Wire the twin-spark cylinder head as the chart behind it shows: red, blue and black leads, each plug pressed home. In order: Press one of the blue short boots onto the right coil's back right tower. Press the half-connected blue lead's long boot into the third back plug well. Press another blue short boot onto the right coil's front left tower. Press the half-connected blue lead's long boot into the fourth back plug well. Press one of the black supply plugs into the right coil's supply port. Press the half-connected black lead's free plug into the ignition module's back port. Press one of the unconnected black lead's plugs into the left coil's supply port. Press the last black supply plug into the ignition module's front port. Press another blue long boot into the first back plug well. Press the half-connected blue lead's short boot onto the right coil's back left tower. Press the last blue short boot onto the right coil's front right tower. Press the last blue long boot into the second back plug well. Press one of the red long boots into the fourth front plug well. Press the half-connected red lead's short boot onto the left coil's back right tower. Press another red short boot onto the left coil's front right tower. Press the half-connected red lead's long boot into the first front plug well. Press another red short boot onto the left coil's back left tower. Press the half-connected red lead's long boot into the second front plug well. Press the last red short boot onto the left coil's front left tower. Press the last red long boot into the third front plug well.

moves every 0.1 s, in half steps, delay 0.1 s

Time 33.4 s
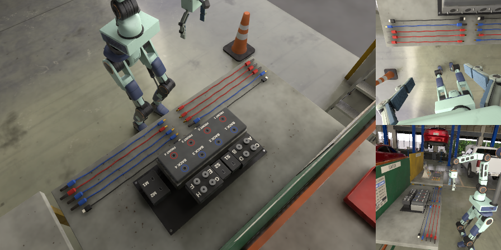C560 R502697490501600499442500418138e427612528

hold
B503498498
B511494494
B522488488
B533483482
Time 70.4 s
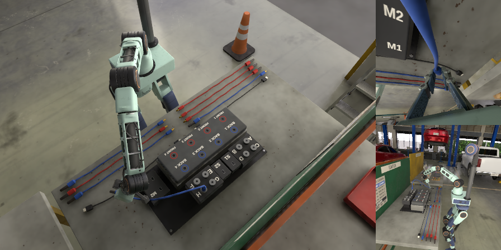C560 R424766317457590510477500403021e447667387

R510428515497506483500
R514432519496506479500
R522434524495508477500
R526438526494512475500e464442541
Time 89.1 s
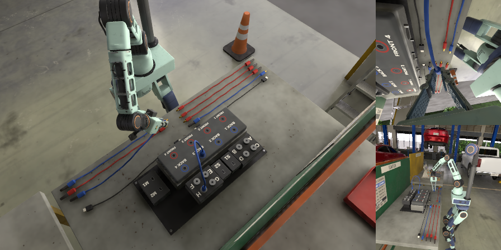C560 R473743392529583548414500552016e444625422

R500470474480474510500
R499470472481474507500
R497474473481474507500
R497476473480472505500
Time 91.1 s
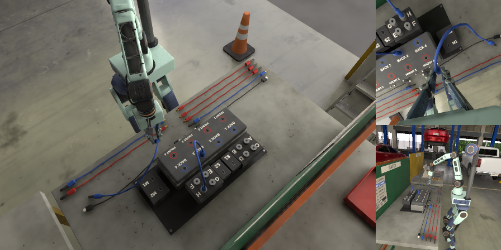C560 R467727363505599490412499452016e443615443

R505500474486472490500
R505500474489472490500
R505502471489470490500
R507502470488470489500
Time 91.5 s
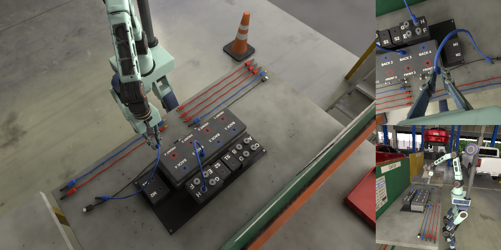C560 R467727356516597482427500432016e441615442

R510504470490470487500
R514506473492470486500
R514508473493470488500
R516508473493470488500
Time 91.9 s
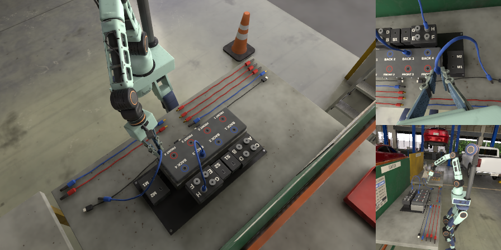C560 R469729349529594480444500417016e438617437

R519508474493470488500
R522510472493470488500
R525512472494470487500
R528512473496470486500
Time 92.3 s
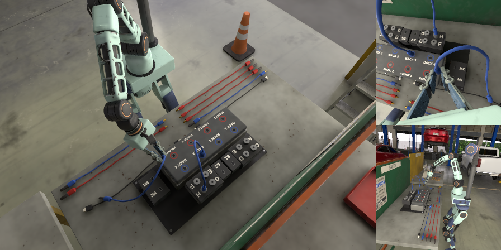C560 R473731343541590484465499406016e434621428

R532512475497470488500
R539514476497468488500
R549518477497470488500
R550518478498472489500
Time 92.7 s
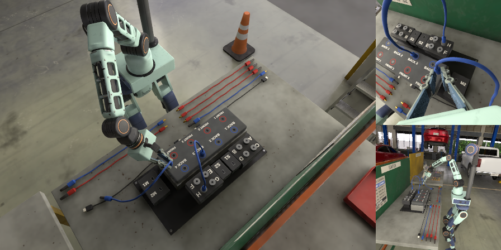C560 R480734337552585493488500401016e430629416

R533512489499482494500
hold
hold
hold
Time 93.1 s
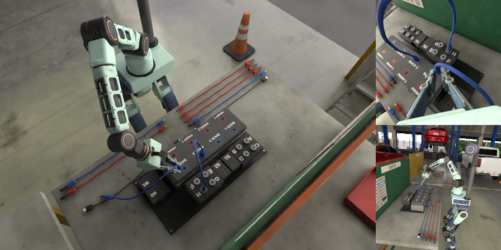C560 R487737334557582501502500400016e430635408

hold
hold
hold
hold
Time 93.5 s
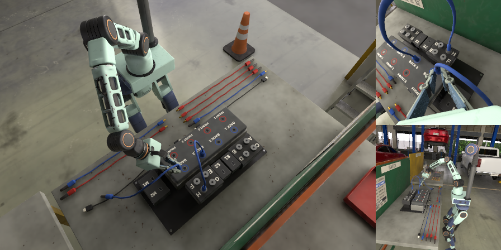C560 R487737334557582500501499400016e430635408

hold
R502500499
R511504498499498498500
R523508500499494498500
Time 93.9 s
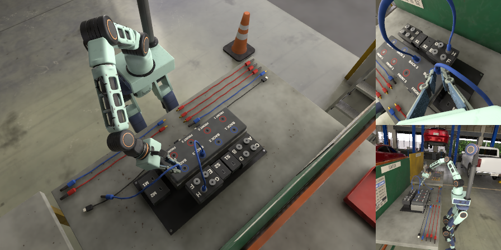C560 R487737334557582500501499400016e430635408

R535510499501492497500
R544512499501490497500
R549516500500488496500
R552518500500490496500
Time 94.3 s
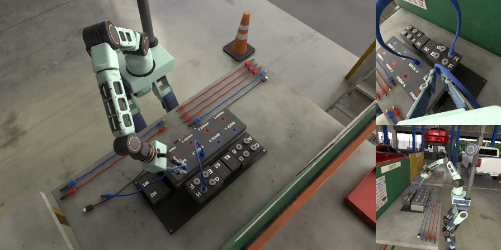C560 R494739333558581504507499400016e432639405

R552516500500492496500
R550514502498492497500
R545514500499492498500
R540512501
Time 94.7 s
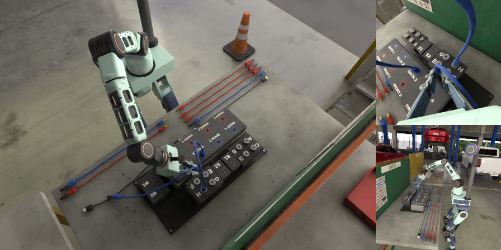C560 R505743333560579508514499401016e436644400

R532510502499496498500
R526506505
R518504503
R513502501
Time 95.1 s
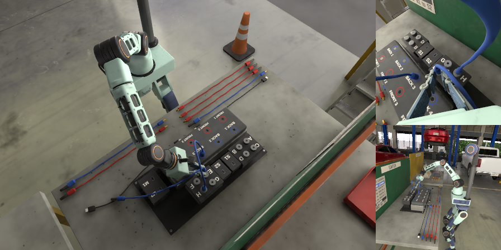C560 R513745333561579510518498402016e439647397

hold
hold
hold
hold
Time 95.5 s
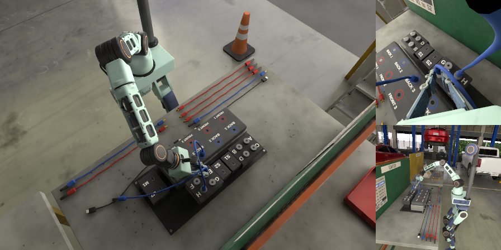C560 R514745334561579510518498402016e440647397

hold
hold
hold
R500500500501498502500
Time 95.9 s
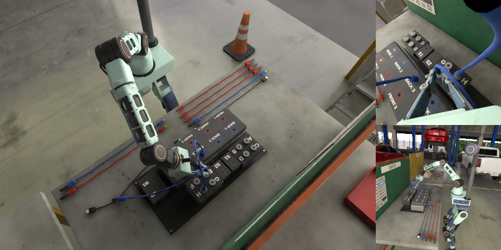C560 R514745334561579510518498402016e440647397

hold
R500500500500500500500
hold
hold
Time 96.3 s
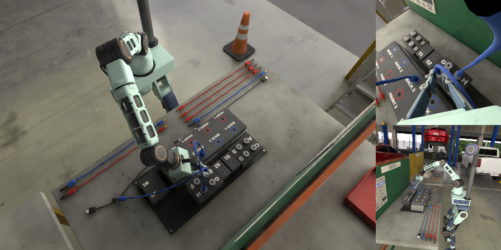C560 R514745334561579510518499402016e440647397

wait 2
R500504500
R500508500497502499500
R501508502
R501506502
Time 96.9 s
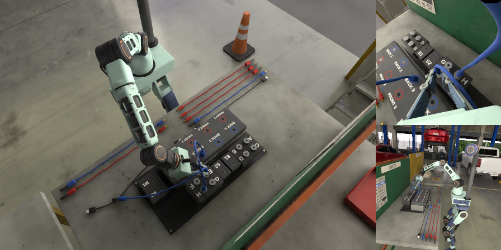C560 R514746334561579509518498402016e440647397

R500508500
R500508500
R500508500
R500508500
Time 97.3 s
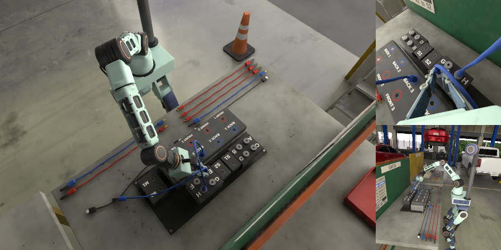C560 R515748334561579509517498402016e440648397

R500510500
R500512500
R500514500
R500512500
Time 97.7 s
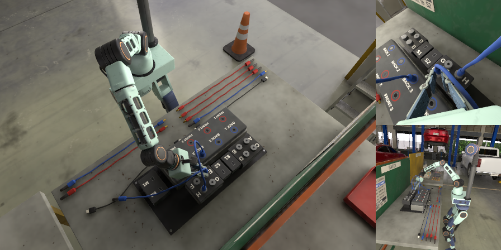C560 R514749334561579509517498402016e440649396

R501514502
R501514502
R501514502
R501516502
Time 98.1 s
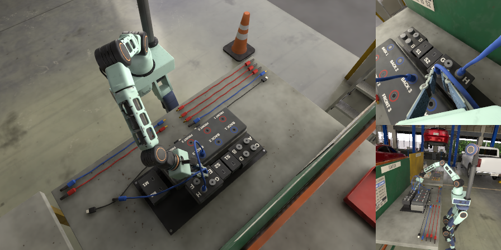C560 R514751334561579509517497402016e439649396

R501518502
R501522502
R503526501
R503528501
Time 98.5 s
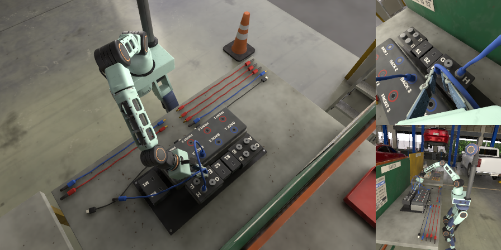C560 R514751334562578508517497402016e439650395

R503526501
R503530501
hold
R502504499501500502500
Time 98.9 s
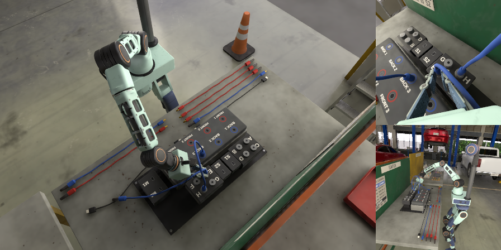C560 R514752334562578509517497402016e439651395

hold
hold
R502504499498500501500
hold
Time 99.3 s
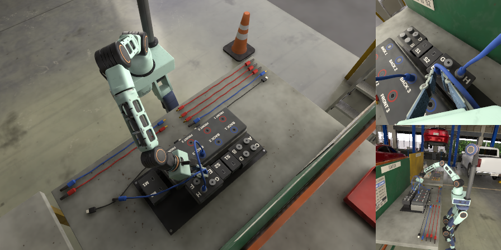C560 R514752334562578509517498402016e439650395

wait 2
R502502499
R502498499
hold
R500496500
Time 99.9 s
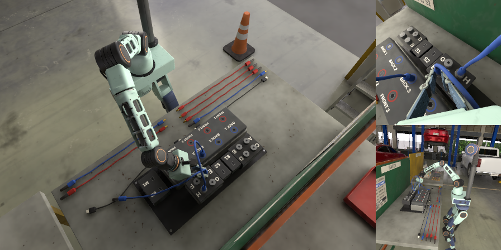C560 R514752334561579509517498402016e439650395

hold
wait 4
R500498500500500500516
R500500500
hold
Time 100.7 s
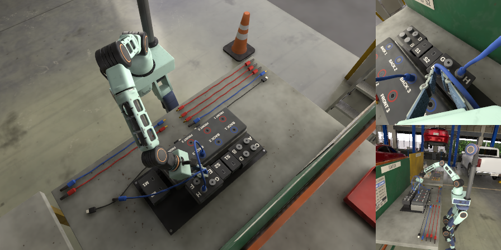C560 R515752334561579509517498402019e440650395

hold
R493494500
R486482500
R475472497
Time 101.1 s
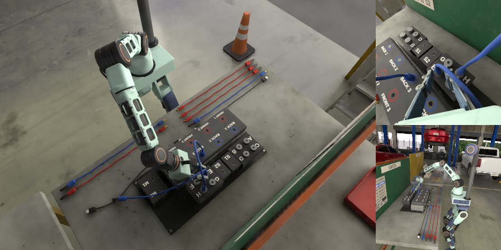C560 R514751334561579509517498402032e439649396

R465466496
R460462497
R460462497
R460464497
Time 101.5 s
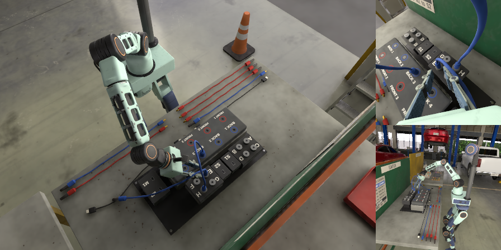C560 R507744333561579508517497402032e436645399

R460466497
R457466496
R457468496
R463476497
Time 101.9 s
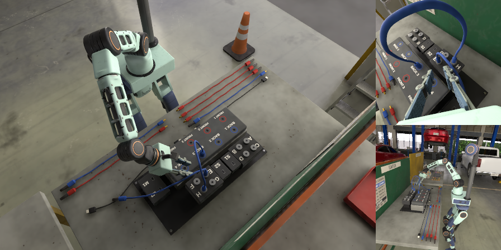C560 R497736332561579508517497402032e432642402

R473486498
R486494500
hold
R502500499
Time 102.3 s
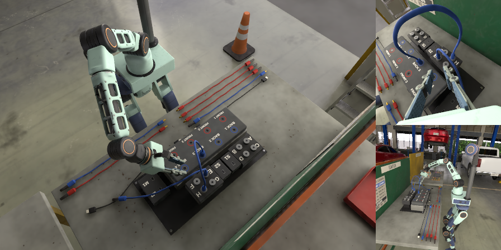C560 R492733332561579509517497402032e429640404

hold
R497500499
R484492501499502506500
R467482500497502514500
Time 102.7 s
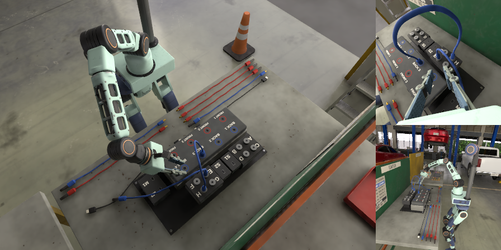C560 R491733332561579509517498402032e429640403

R445474499498504523500
R426470499497504530500
R421472495497504533500
R424478491495504534500
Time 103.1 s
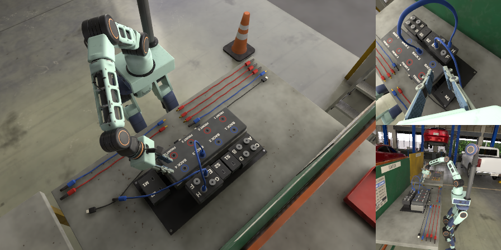C560 R480727332548587506515498401032e431635409

R430486487498504534500
R432490486498504534500
R435500486496504535500
R438506484496504535500
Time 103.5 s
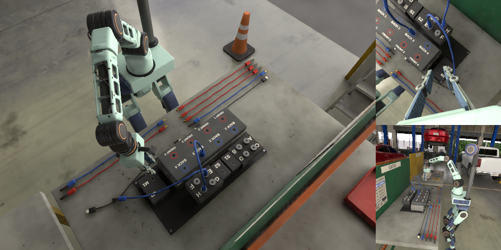C560 R462723329522597502512499401032e435632412

R440512483498504534500
R442518479498504534500
R446524477497504533500
R448530478496504535500
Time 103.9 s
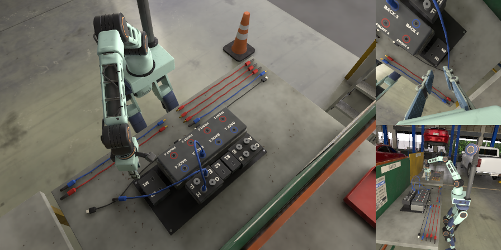C560 R450725326500600500509500400032e440633410

R450540477496502535500
R454550475497502533500
R457562473498504532500
R463572471497506530500
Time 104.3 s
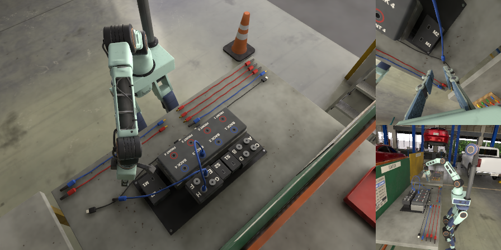C560 R437734320472596498506500400032e446639405

R473580472497504525500
R480582475497502521500
R484578482498502515500
R492570486499502510500
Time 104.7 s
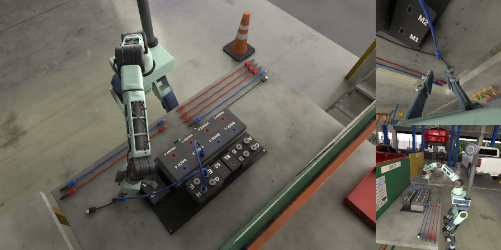C560 R431751315456590499503500400032e453652396

R496558493499502506500
R499548498
R500534500
R502524499
